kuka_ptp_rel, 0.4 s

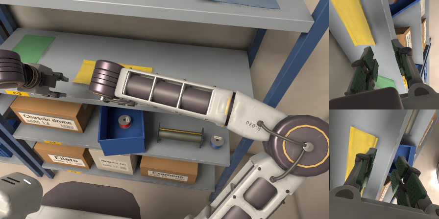R joints 136 39 -103 122 -86 81 -8, 492 -67 480, 57 -1 -82, -82 0 -57, 40. L joints 120 60 -87 130 87 -90 -21, 490 178 480, 58 -1 -82, -82 1 -58, 40. Torso joints 193. Camera 12 -230 1032, 62 6 -78, 13 -99 3

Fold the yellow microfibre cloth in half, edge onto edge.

R: PTP_REL {A1 0.43, A2 -0.07, A3 0.82, A4 -0.22, A5 1.99, A6 1.40, A7 -0.39}
L: PTP_REL {A1 0.42, A2 -0.16, A3 0.86, A4 -0.18, A5 2.26, A6 -1.45, A7 0.43}
